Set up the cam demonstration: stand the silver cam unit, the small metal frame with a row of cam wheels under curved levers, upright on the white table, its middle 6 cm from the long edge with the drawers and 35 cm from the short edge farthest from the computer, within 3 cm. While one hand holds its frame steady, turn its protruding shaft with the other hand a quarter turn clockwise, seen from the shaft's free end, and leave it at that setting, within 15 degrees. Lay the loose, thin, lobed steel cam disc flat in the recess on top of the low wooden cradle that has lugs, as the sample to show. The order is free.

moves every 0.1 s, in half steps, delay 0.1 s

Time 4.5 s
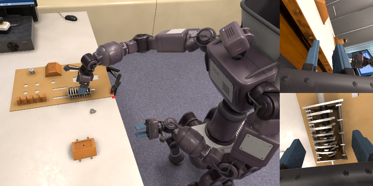C544 R426721491467594491473500596094e512676544 L507728423404500471486413548029e621737386

R486542496
R489530497
R495518499500500500500
R497508499
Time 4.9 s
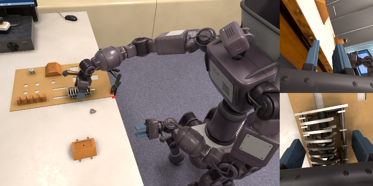C544 R423729491467594491473500596094e512678540 L507729423404500471486413548029e621737386

hold
hold
R500498500500500500460
R500498500500500500460
R500500500500500500460
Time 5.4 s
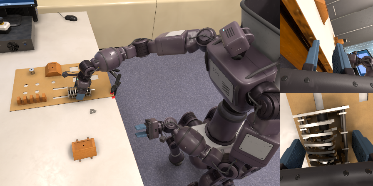C544 R423730491467594491473500596094e512678540 L507728423404500471486413548029e621737386

hold
R500500500500500500467
hold
hold
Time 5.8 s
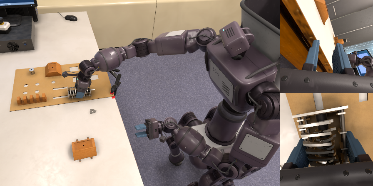C544 R423730491467594491473500596070e512678540 L507728423404500471486413548029e621737386

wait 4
R500492500
R502482499
R502460496
R507440491
R518436475
